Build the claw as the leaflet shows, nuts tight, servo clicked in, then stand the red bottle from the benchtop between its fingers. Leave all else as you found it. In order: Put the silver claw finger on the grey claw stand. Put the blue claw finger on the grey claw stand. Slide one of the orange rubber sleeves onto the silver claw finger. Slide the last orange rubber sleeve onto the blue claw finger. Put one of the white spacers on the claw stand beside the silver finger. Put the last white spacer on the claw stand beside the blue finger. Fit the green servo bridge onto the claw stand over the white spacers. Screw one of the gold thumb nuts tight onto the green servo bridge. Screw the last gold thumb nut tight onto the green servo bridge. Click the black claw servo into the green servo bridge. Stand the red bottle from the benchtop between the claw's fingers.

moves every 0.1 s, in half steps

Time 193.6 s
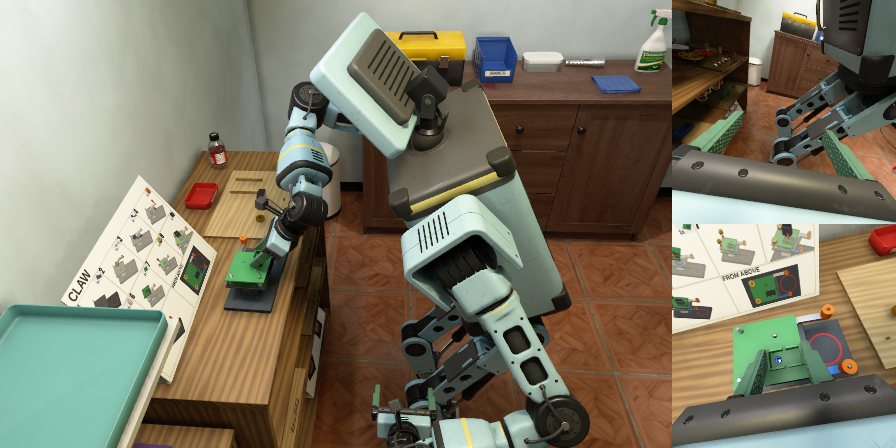C540 R437724491434575512514496599046e474658557 L523775426511527596599500488110e590734384

R500502500500500500510
R500500500
hold
hold
hold
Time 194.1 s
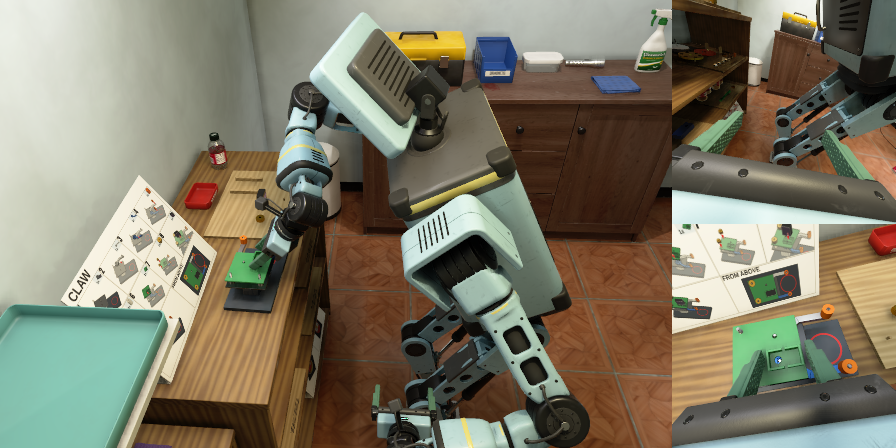C540 R437724491434575512514496599056e474658557 L523775426511527596599500488110e590734384

R504488499
R507476502501500497500e506478500
R507468515500500494500
R505468534498500488500
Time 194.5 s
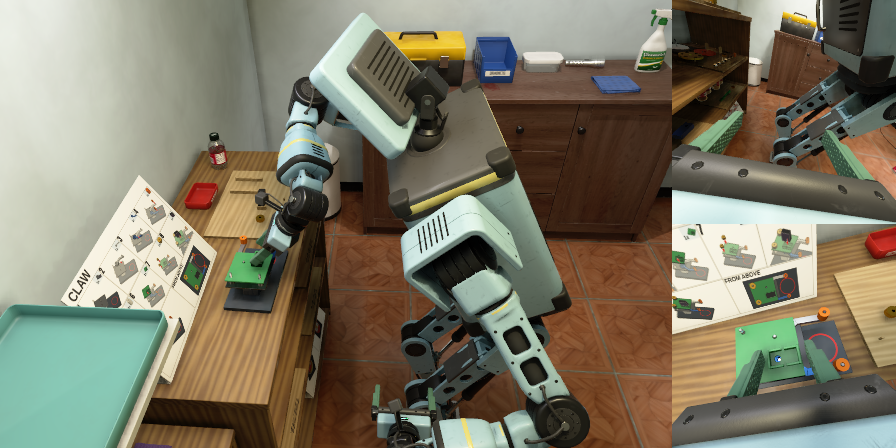C540 R438720492436576512514496599056e475654558 L523776426512527596599500488110e590734384

R496484566497500478500
R490504592495498472500
R487516603494498468500
R487518603495498466500
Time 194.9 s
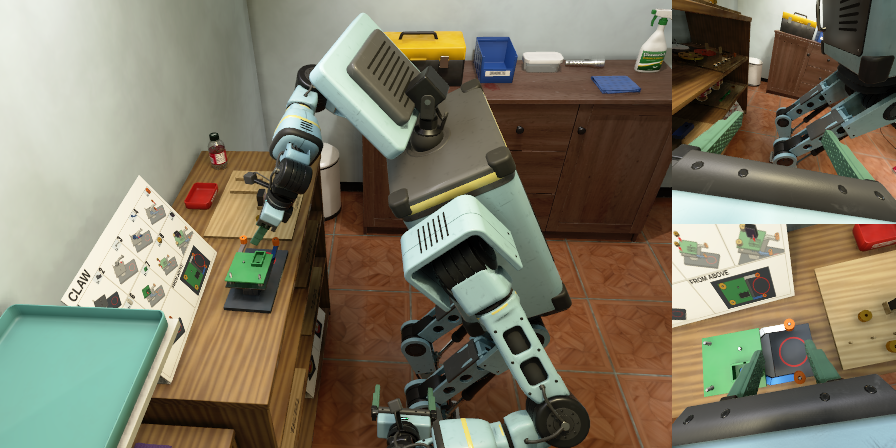C540 R437719507449585509512497599056e477655579 L523775426511527596599500488110e590734384

R487516601495498466500e527516590
R487516601495498466500
R487514603495498466500
R487514603495498466500
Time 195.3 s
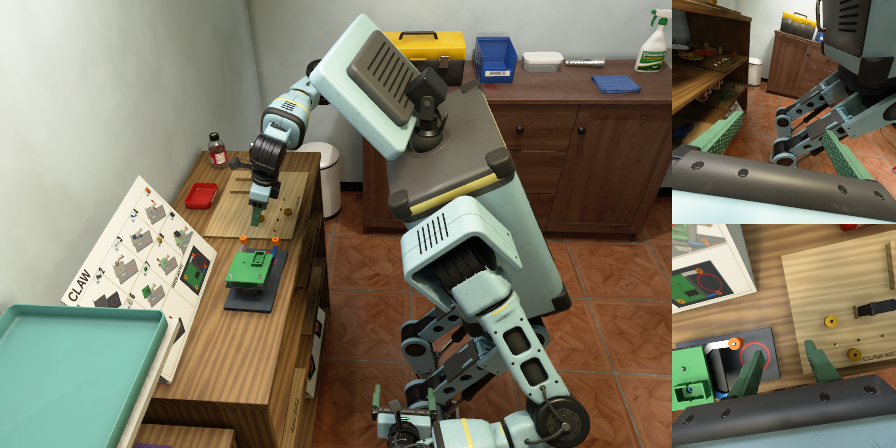C540 R434722532475597504509498600056e483660597 L523775426511527596599500488110e590735384

R487514603496498468500e524520549
R487516597496498470500e521518537
R491528575498498475500e509524520
R495542548499498484500e501528510
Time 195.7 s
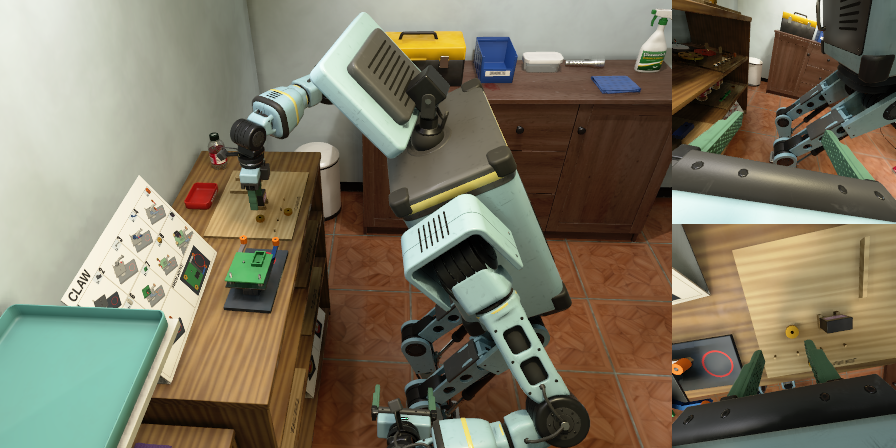C540 R431725550495600501508500600056e487665605 L523775426511527596599500488110e590734384

R497538524499500492500e499520504
R499528509e498514501
R500514500e500504500
hold
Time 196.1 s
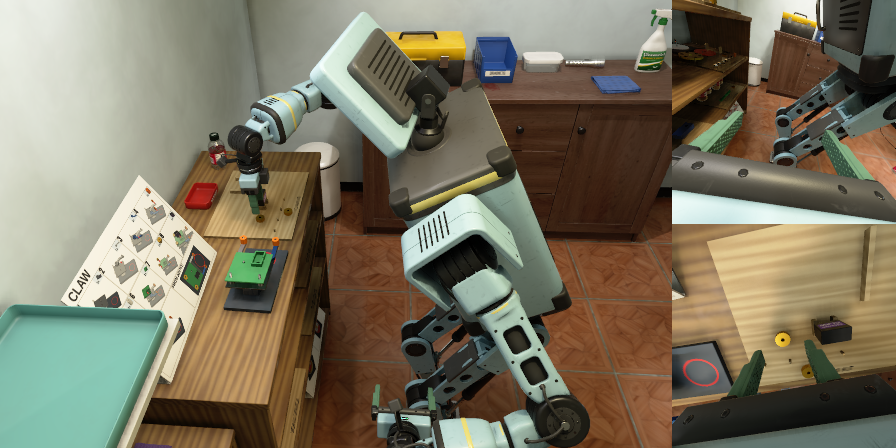C540 R430733555500600500507500600056e487668606 L523775426511527596599500488110e590734384

hold
hold
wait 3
R500508500500498500495
R500520500498498501486
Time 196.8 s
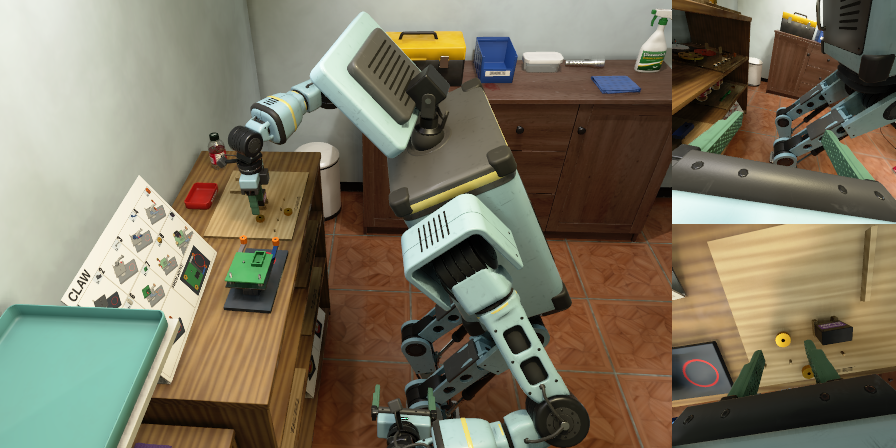C540 R430733555500600500507500600051e487668606 L523775426511527596599500488110e590734384

R500534500
R502542499499500503500
R502538499499500503500
R500530500
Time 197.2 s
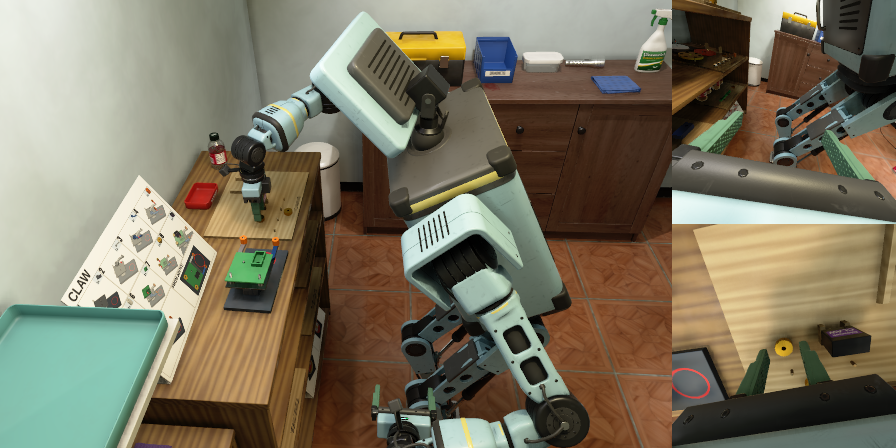C540 R431741555499600499506501600042e487672606 L523775426511527596599500488110e590734384

R500522500
R500518500500500500503
hold
R500502500500500500495
